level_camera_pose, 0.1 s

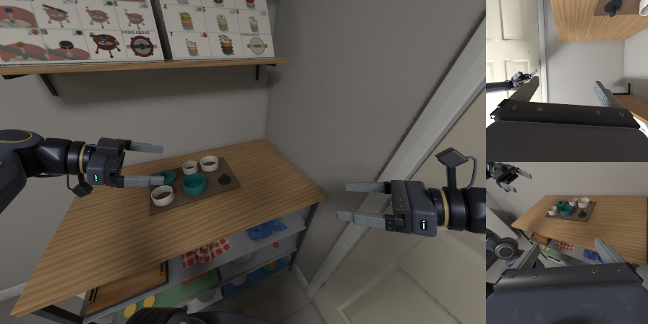R 234 280 243, -75 43 50, 60 14 79, 110. L -213 243 326, 85 37 37, -36 -10 93, 110. Base. Camera 562, 0 59 81, 100 0 0
R559570311425543550560514579110 L447561332585537537464490593110 B500500500

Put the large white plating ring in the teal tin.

R558570311 L447561331585537537464490593110 B509517463
